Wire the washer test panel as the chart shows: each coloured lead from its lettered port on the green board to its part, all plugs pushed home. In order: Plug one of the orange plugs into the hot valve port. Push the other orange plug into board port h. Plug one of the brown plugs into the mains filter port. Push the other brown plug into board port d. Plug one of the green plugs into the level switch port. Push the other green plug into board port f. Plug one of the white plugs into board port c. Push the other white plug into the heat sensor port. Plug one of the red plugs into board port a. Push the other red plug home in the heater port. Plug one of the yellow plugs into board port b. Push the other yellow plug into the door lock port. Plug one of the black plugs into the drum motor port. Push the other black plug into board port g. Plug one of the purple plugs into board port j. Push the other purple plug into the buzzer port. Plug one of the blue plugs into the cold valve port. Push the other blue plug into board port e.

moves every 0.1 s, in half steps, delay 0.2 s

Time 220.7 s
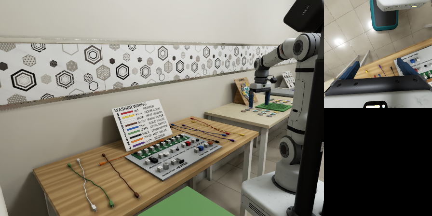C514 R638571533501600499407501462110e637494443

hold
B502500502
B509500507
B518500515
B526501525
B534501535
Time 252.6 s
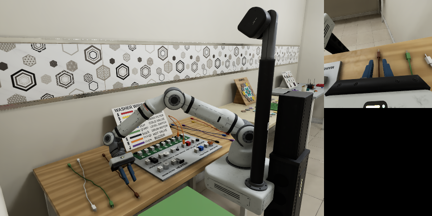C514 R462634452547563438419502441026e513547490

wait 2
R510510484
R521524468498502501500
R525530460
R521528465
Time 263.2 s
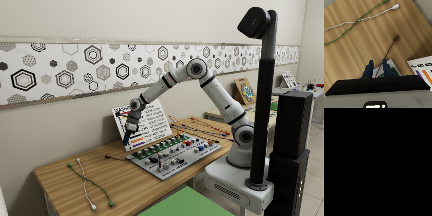C514 R441615517458590490480501598026e543514505

R457514526496530524500
R461522525497530522500
R467532523502530522500
R469540519503532520500
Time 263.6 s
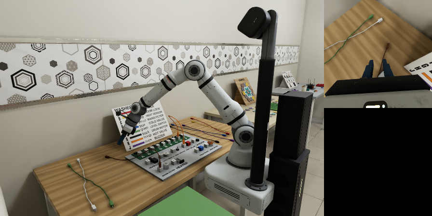C514 R432619524441581500504503600026e540516506

R469546519505530522500
R469550519507528522500
R471552518509528524500
R474546515509526524500
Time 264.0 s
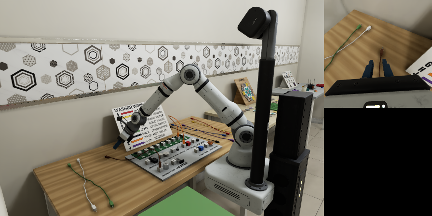C514 R425628528431571517525502597026e533522505

R485528510507518515500
hold
hold
R500500500
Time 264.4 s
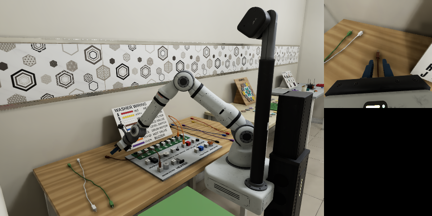C514 R423633530428564527535501594026e527528503

R496504501
R481514508498504501500
R466526514498508501500
R460534517500510500500
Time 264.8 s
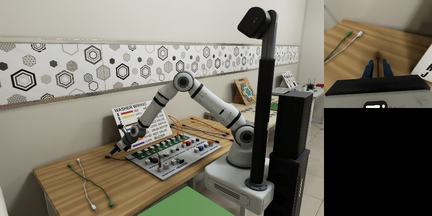C514 R420635531428563527537501593026e526529504

R461530515500508500500
R469524512500506500500
R476522511
R487516506
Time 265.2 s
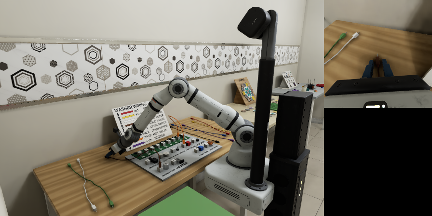C514 R413642534430564531542501591026e520538504

R495510504
hold
hold
hold
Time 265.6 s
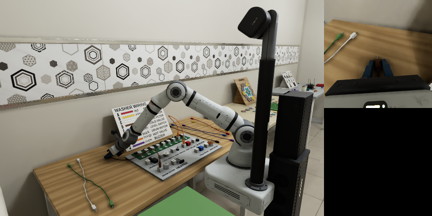C514 R411643535429563531542501591026e518540505

R498506501500500500474
hold
hold
hold
hold
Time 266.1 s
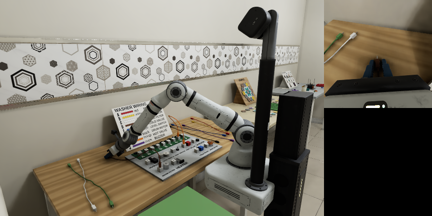C514 R412643535429563532542501591014e518540505

hold
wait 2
R503476500495492497500
R508446501488484494500
R519418505481480492500
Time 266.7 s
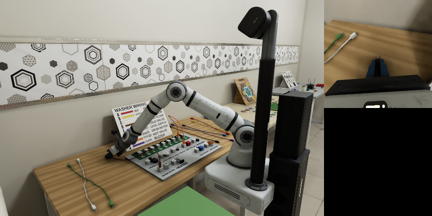C514 R412642535429564530540502592012e519539505

R529414505477478487500
R535418508475478484500
R541428513475480481500
R548442516480480478500
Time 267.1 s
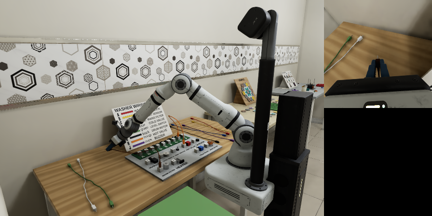C514 R417625536432573509527513595012e529528511

R554460516485478474500
R563478519489478470500
R569490519494478467500
R569498519498478466500
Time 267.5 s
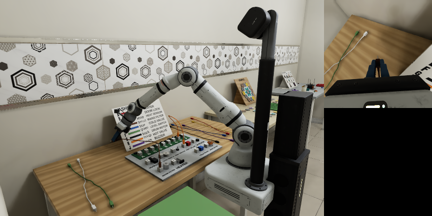C514 R428616539446583491515521597012e536522516

R565502518503478465500
R563502519506482465500
R565502518507484464500
R564502516507484464500
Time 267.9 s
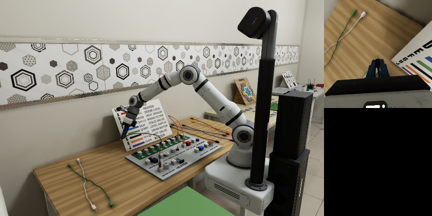C514 R441616543469594485506518598012e537522518

R562504514509484463500
R560502514509486463500
R558498515511488463500
R558498515511488463500
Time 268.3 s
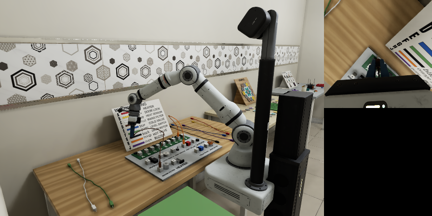C514 R453617546492599488499512599012e536523519

R560500514511488463500
R561502516510488461500
R563500519510488461500
R565500520510490461500
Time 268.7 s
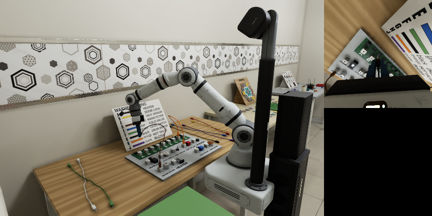C514 R467617550522597497493505600012e534525518

R567502521511490463500
R568512518509490463500
R565524518507488464500
R552542515507490467500
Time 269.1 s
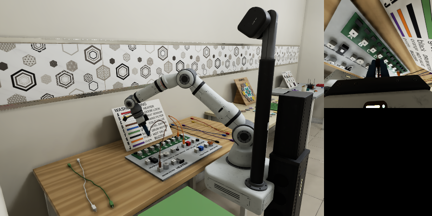C514 R481618554547588506486501599012e532527519

R536552510505492473500
R518546504502496483500
R507528502
R500512500
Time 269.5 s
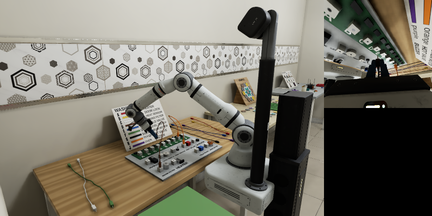C514 R489627556562577512480501598012e527534520

R500504500
hold
hold
hold
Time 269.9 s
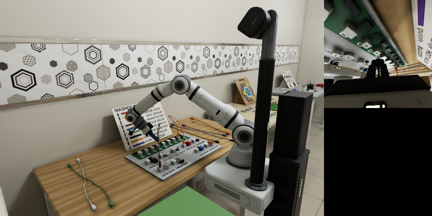C514 R489629556562577512480501598012e526534520

hold
hold
R500500497
hold
hold
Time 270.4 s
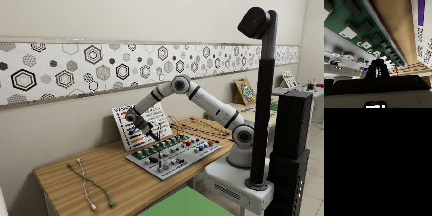C514 R489629556562577512480501598012e526534520

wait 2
R500504497
R502508496
R500510497
R500510500
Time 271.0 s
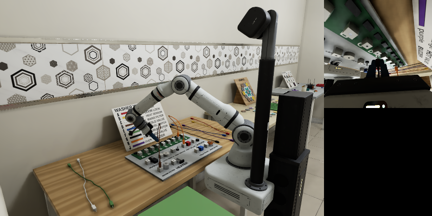C514 R489630556563577512480501598012e526535520

R500512500
R502512499
R500512497
R503514498
